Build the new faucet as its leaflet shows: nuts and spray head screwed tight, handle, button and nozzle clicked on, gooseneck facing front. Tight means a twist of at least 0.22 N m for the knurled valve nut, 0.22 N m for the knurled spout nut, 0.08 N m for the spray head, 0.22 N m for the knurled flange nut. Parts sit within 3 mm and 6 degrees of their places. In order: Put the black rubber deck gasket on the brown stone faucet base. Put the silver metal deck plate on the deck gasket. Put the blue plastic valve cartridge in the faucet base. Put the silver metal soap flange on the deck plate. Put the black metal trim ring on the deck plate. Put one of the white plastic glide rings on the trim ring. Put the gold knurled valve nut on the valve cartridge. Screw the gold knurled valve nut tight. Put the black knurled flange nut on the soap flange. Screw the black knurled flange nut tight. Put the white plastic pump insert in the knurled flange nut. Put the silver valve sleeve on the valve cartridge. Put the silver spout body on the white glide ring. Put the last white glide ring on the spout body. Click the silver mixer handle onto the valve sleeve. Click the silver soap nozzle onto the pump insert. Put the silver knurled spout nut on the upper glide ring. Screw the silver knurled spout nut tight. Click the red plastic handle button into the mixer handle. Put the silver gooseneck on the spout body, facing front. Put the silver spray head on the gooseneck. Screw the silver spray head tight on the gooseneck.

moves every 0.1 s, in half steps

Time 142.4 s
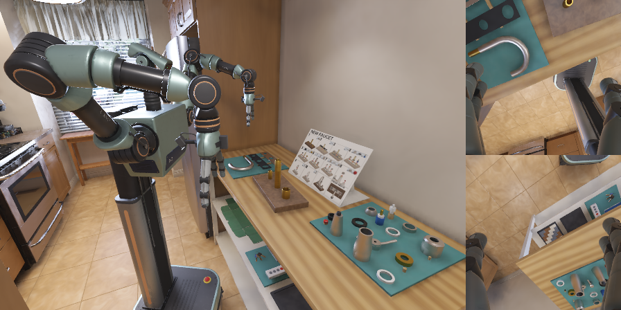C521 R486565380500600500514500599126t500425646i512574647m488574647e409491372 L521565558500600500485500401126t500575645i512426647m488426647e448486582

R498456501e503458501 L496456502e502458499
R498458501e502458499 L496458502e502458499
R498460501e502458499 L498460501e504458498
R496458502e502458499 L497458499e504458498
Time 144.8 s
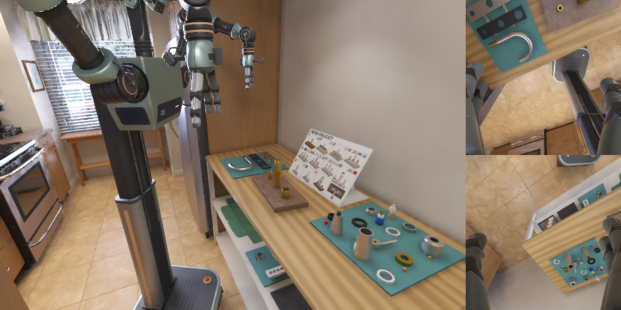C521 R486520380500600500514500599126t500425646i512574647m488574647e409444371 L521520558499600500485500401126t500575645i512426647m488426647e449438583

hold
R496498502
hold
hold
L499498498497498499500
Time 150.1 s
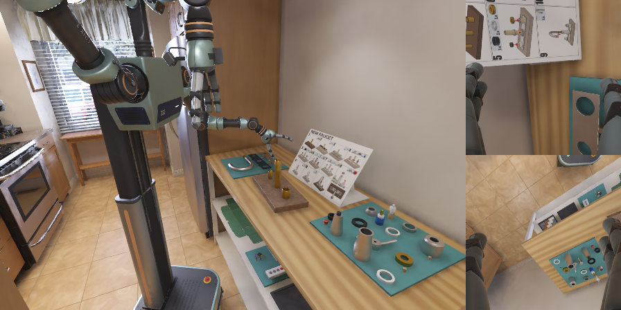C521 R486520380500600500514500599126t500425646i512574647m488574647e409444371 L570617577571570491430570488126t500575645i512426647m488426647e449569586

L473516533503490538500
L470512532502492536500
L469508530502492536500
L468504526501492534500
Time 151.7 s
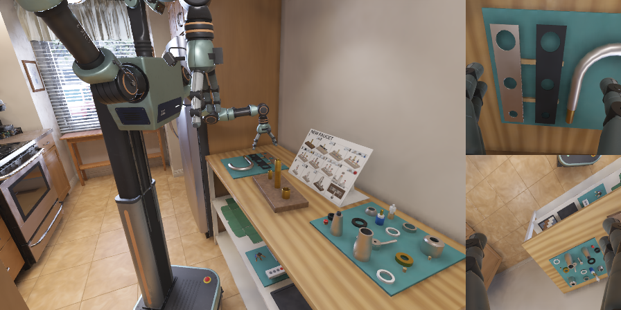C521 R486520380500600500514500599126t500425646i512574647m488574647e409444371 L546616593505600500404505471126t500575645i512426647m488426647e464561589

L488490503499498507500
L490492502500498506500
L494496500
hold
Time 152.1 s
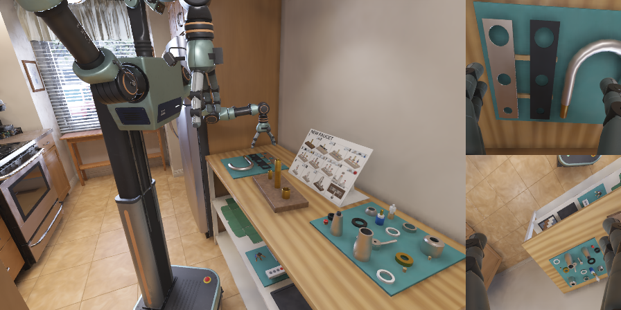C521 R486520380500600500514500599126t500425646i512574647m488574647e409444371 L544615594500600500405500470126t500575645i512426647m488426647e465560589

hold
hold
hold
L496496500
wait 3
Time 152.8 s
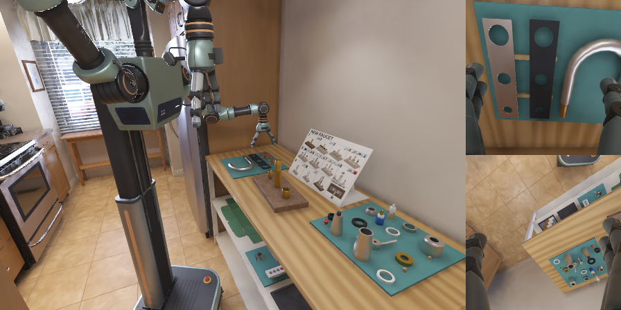C521 R486520380500600500514500599126t500425646i512574647m488574647e409444371 L544615594500600501405500470126t500575645i512426647m488426647e464560589

L497510499t500496500i500503500m500503500
L498524496t500493503i500505502m500505502
L500538494498500501500t500497500i500503500m500503500
L500546494t500491500i500509500m500509500
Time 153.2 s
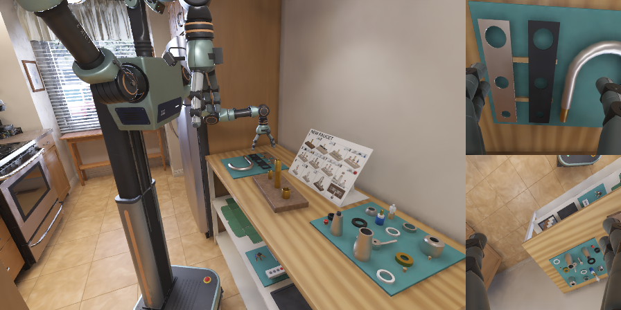C521 R486520380500600500514500599126t500425646i512574647m488574647e409444371 L544620594500600500405500470123t500570647i512430648m488430648e465562587

L500552494t500492498i500510499m500510499
L500554494t500491499i500510499m500510499
L500554494t500493499i500510499m500510499
L500552494t500494500i500511500m500511500
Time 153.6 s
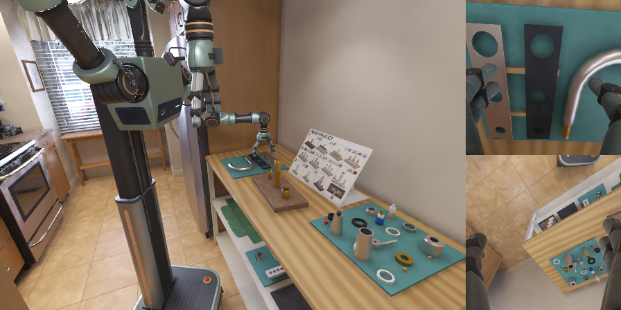C521 R486520380500600500514500599126t500425646i512574647m488574647e409444371 L544630592500600500405499470104t500561646i512441647m488441647e466565582

L498546496t500494500i500512500m500512500
L497540499t500494500i500511500m500511500
L498530501t500493500i500505500m500505500
L498520501t500492500i500504500m500504500
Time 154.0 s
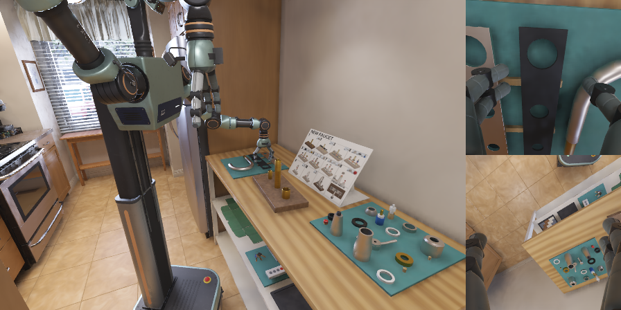C521 R486520380500600500514500599126t500425646i512574647m488574647e409444371 L544640592500600500405499470083t500554646i512454647m488454647e468566579

Lt500495500
L497502499t500494501i500509500m500509500
Lt500500499i500501500m500501500
Lt500498500i500502500m500502500
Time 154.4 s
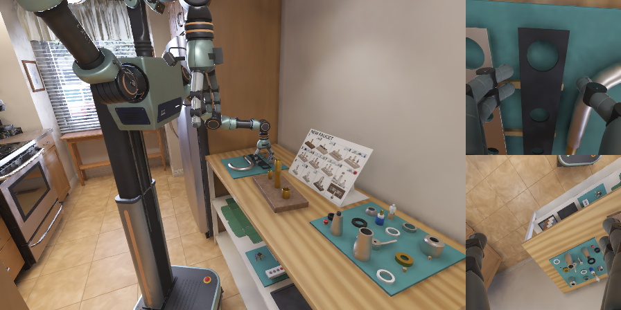C521 R486520380500600500514500599126t500425646i512574647m488574647e409444371 L545642592500600500405500470070t500547646i512459647m488459647e468566578

L498498501t500498499i500497500m500497500
L498504501
L498508501t500499500i500499500m500499500
L498510501t500499500
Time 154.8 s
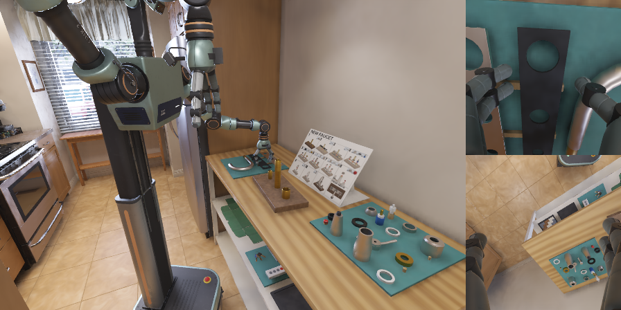C521 R486520380500600500514500599126t500425646i512574647m488574647e409444371 L545643592500600500405500470071t500545645i512457647m488457647e468566578

L498510501
L498512501t500499500
L497510499
L497510499t500499500
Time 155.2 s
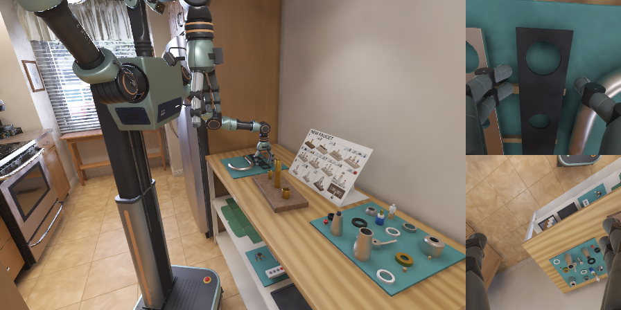C521 R486520380500600500514500599126t500425646i512574647m488574647e409444371 L545645592500600500405500470070t500544645i512457647m488457647e469566577

L497510499
L498510501
L498508501
L498508501
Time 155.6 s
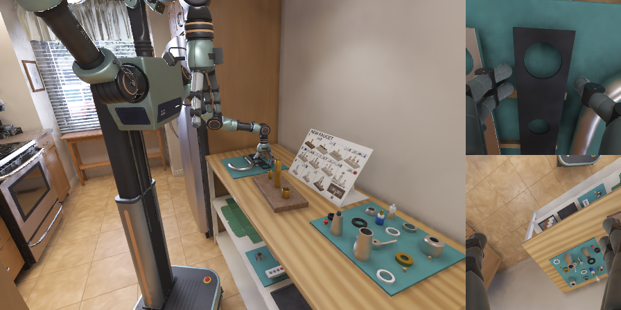C521 R486520380500600500514500599126t500425646i512574647m488574647e409444371 L545648592500600500405500470070t500544645i512457647m488457647e470567576

L498506501
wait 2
Lm500501500
L496500502
Lt500495500i500505500m500505500
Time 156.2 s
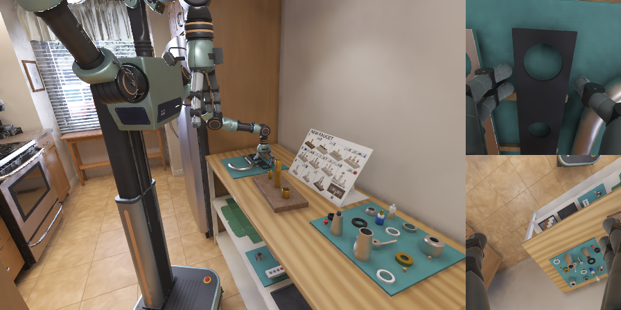C521 R486520380500600500514500599126t500425646i512574647m488574647e409444371 L545649592500600500405500470069t500544645i512457647m488458647e471566575

hold
Lt500495500i500505500m500505500
Lt500495500i500505500m500505500
Lt500495500i500505500m500505500
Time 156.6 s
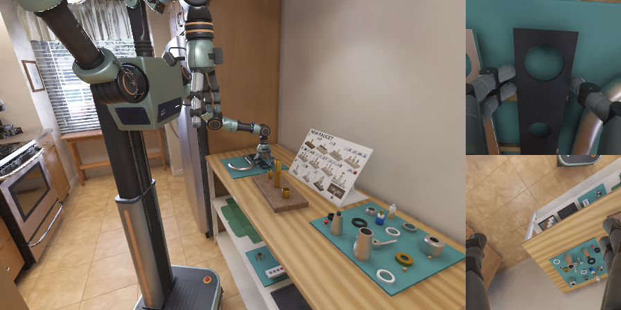C521 R486520380500600500514500599126t500425646i512574647m488574647e409444371 L545649592500600500405500470059t500538645i512462647m488461647e470567575

Lt500495500i500505500m500505500
Lt500501500i500500499m500505500
Lt500499500i500501500m500501500
Lt500490498i500508499m500507499
Lt500480496i500514498m500513498
Lt500476494i500518497m500518497
L498494501
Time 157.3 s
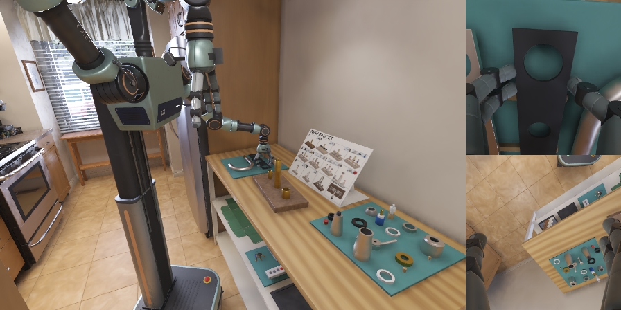C521 R486520380500600500514500599126t500425646i512574647m488574647e409444371 L545649592500600500405500470055t500535645i512463646m488463646e470567575

L498480501i500520496m500519496
L498464501t500478494
L500448496
L502442490
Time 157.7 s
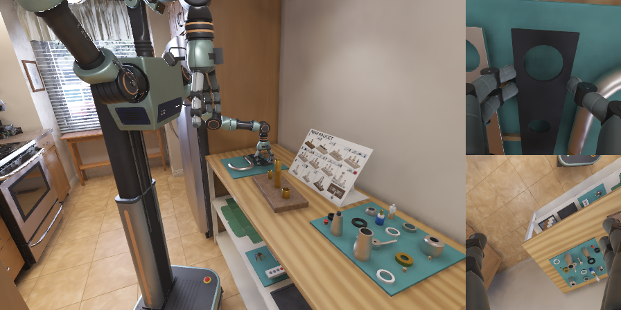C521 R486520380500600500514500599126t500425646i512574647m488574647e409444371 L545644592500600500405500470054t500535645i512464646m488463646e468567578

L505440481
L507446471
L512450460
L515456453
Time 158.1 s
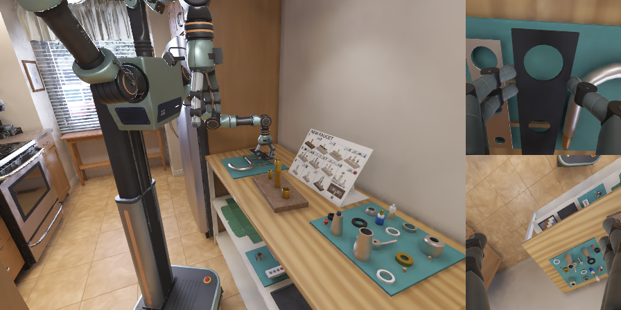C521 R486520380500600500514500599126t500425646i512574647m488574647e409444371 L546633588500600500405500470054t500535645i512464646m488463646e467566578

L518456449
L516456450
L513460453
L512464460
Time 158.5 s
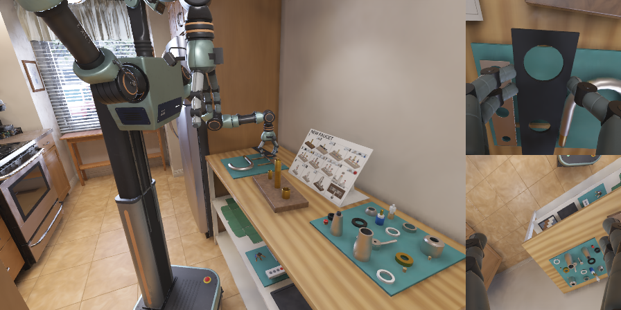C521 R486520380500600500514500599126t500425646i512574647m488574647e409444371 L550623576500600500405500470054t500535645i512464646m488463646e470567574

L509472470
L503482481
L502490490
hold
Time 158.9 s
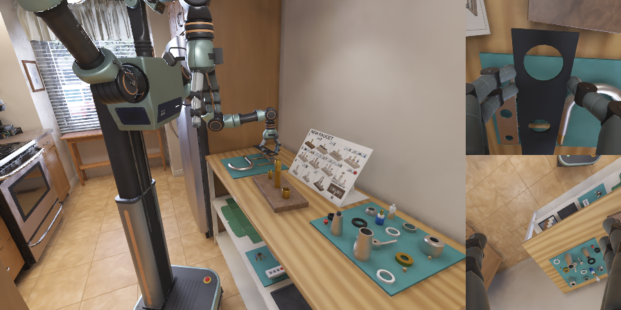C521 R486520380500600500514500599126t500425646i512574647m488574647e409444371 L552619571500600500405500470054t500535645i512464646m488463646e472568571

hold
hold
L496498500
L497496497
L499488487
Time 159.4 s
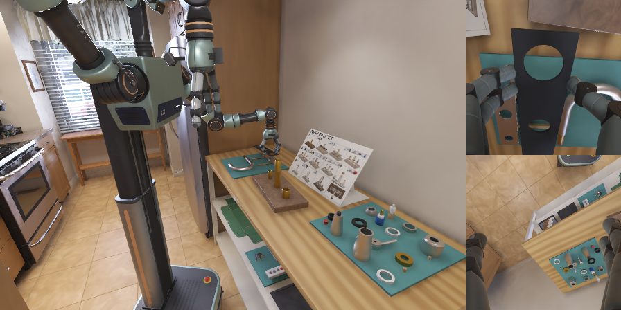C521 R486520380500600500514500599126t500425646i512574647m488574647e409444371 L552619571500600500405500470054t500535645i512464646m488463646e472568571

L505480474
L510472461
L512466452
L513462447
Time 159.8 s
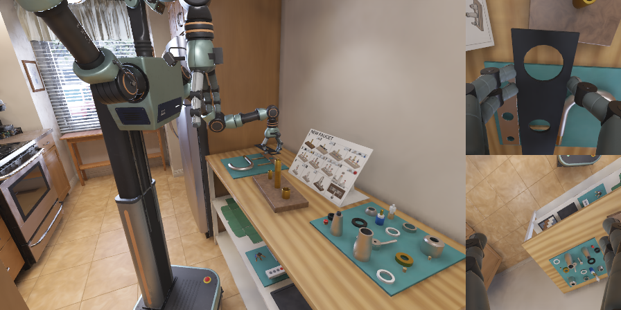C521 R486520380500600500514500599126t500425646i512574647m488574647e409444371 L554615564500600500405500470054t500535645i512464646m488463646e475568566

L511462448503500501500
L512466450
L510470446
L509472444
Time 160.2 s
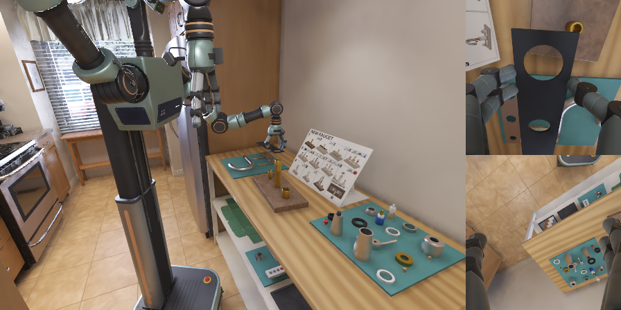C521 R486520380500600500514500599126t500425646i512574647m488574647e409444371 L556609555500600501405500470054t500535645i512464646m488463646e479568558

L510476440
L510480442
L508484440
L506488441
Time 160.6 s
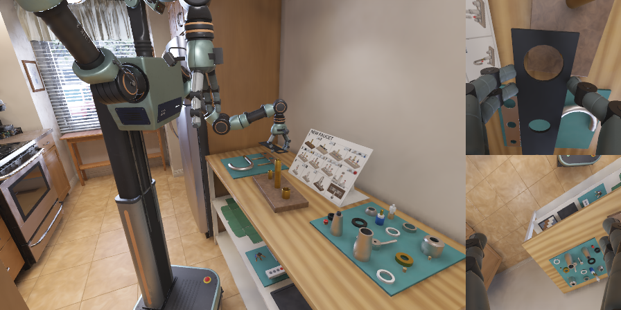C521 R486520380500600500514500599126t500425646i512574647m488574647e409444371 L559604541500600501405500470054t500535645i512464646m488463646e483567548

L505490438
L503492438
L501492439
L501496439
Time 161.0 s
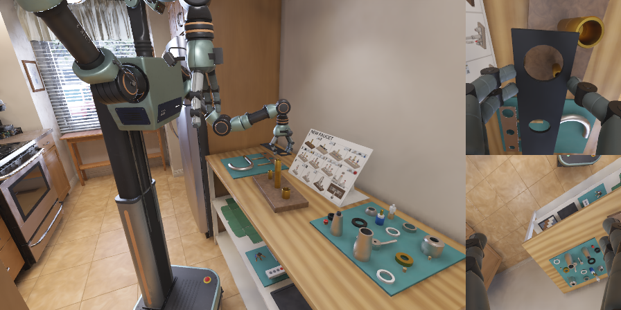C521 R486520380500600500514500599126t500425646i512574647m488574647e409444371 L560603527500600501405500470054t500535645i512464646m488463646e484566537

L503496438
L501496439
L496498439500502500500
L493498436503504501500
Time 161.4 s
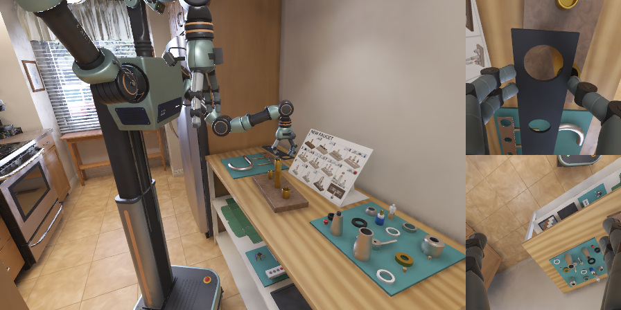C521 R486520380500600500514500599126t500425646i512574647m488574647e409444371 L561602516499600501405500470054t500535645i512464646m488463646e485564527

L489498437504506500500
L487498438507506501500
L486500441507506501500
L490500446507506501500
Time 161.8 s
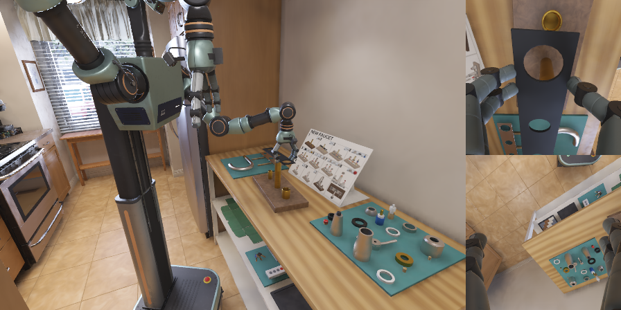C521 R486520380500600500514500599126t500425646i512574647m488574647e409444371 L559603501498600505403500474054t500535645i512464646m488463646e484562516

L492500454505504502500
L493500466504502500500
L493500479502502499500
L494500492
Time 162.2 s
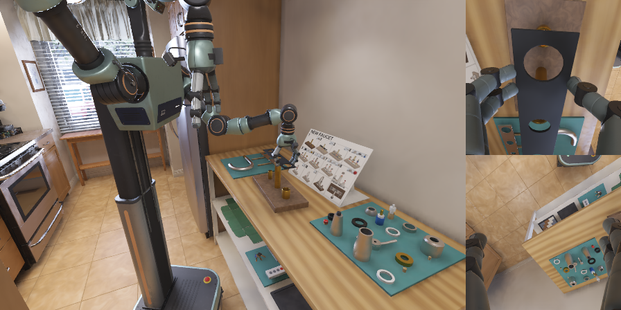C521 R486520379500600500514500599126t500425646i512574647m488574647e409444371 L557603493498600508403500476054t500535645i512464646m488463646e483559511

hold
hold
hold
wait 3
L498498505
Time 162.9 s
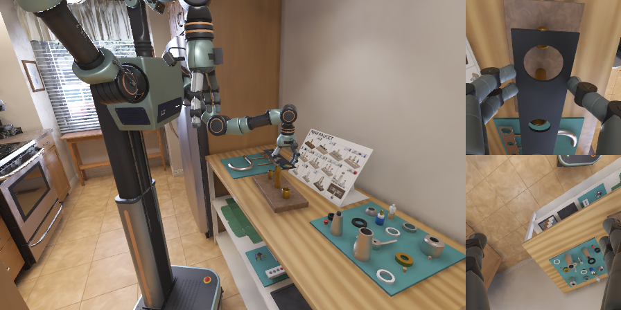C521 R486520379500600500514500599126t500425646i512574647m488574647e409444371 L557603492498600508403500477054t500535645i512464646m488463646e483559510

hold
hold
hold
L499498503503500501500
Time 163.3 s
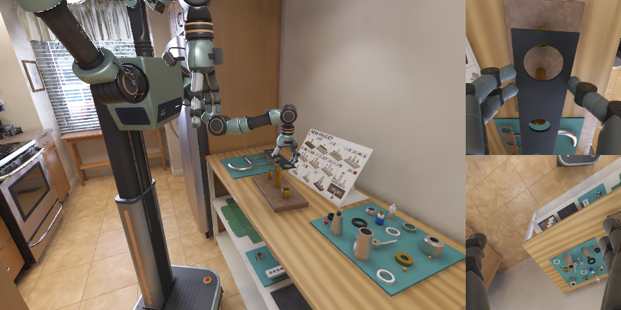C521 R486520380500600500514500599126t500425646i512574647m488574647e409444371 L557603493498600508403500477054t500535645i512464646m488463646e483559511

L499500503
L500500504
L500504506
L500506506503500501500
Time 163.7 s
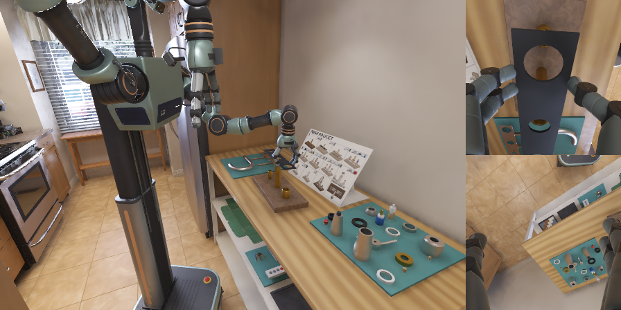C521 R486520379500600500514500599126t500425646i512574647m488574647e409444371 L558604493498600509403500477054t500535645i512464646m488463646e484559511

L498504505
L497504503
L497504503
L497504503
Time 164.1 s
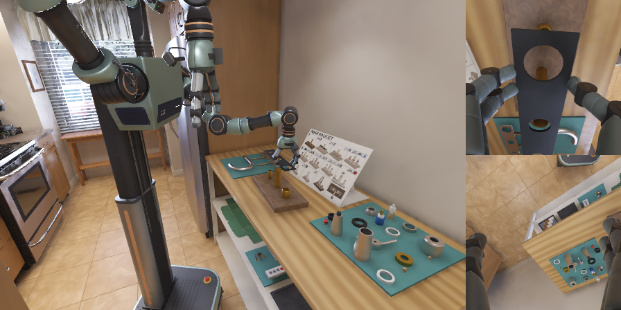C521 R486520380500600500514500599126t500425646i512574647m488574647e409444371 L558605494497599510403500477054t500535645i512464646m488463646e484559511

L497506503
L497506503
L498506501
L498506501
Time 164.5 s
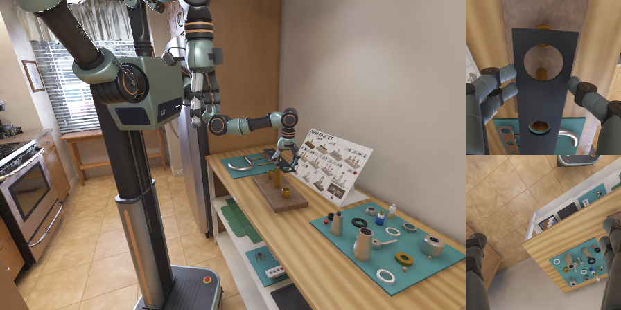C521 R486520380500600500514500599126t500425646i512574647m488574647e409444371 L558607493497599510403499477054t500535645i512464646m488464646e484559511

L499506503
L497504503
L497502503
L497502503
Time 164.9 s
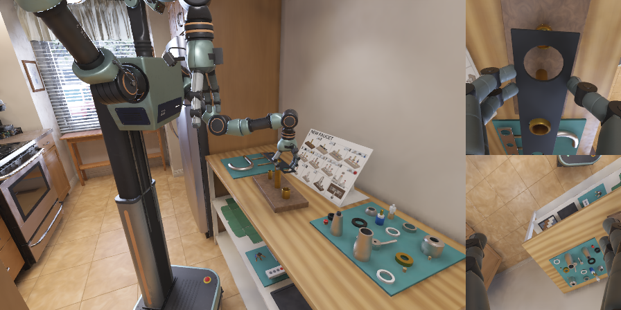C521 R486520380500600500514500599126t500425646i512574647m488574647e409444371 L558608493497599510403500477054t500535645i512464646m488464646e484559511

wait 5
R497498503
L497500503
R497500503
R497502503 L497502503
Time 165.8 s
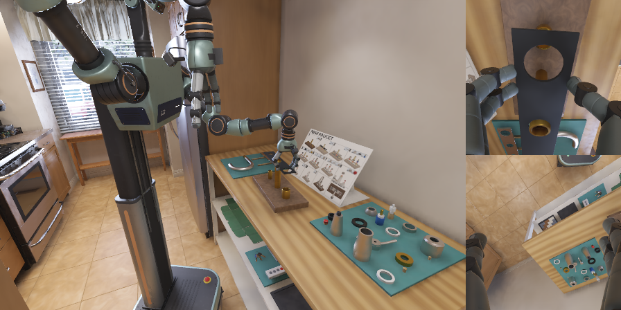C521 R486520379500600500514500599126t500425646i512574647m488574647e409444371 L558609493497599510403500477054t500535645i512464646m488464646e484559511

R497502503 L499502503
R497502503e503504503 L499502503e503504501
R497502503 L497502503
R497502503 L497502503
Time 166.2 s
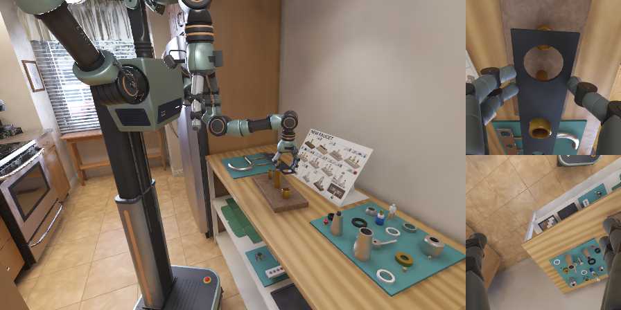C521 R486521380500600500514500599126t500425646i512574647m488574647e409445371 L558610493497599510403500477054t500535645i512464646m488464646e484560511

R497502503e503504503 L497502503e503504501
R497504503 L497504503
R497504503 L497506503
R497504503e505506502 L499506503e503506501
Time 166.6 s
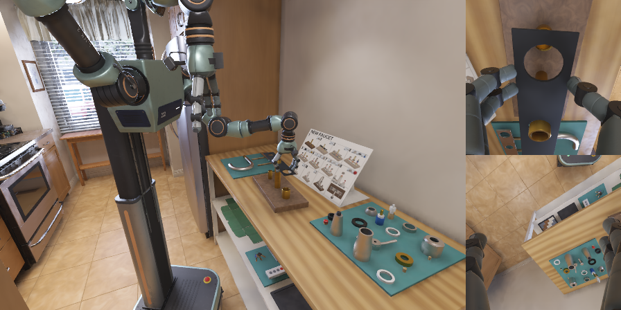C521 R486522379500600500514500599126t500425646i512574647m488574647e409446371 L558611493497599510403500477054t500535645i512464646m488464646e484561511

R497506503 L497506503
R497506503 L497504503
R497506503e503506503 L499506503e503506501
R495508504 L497508503
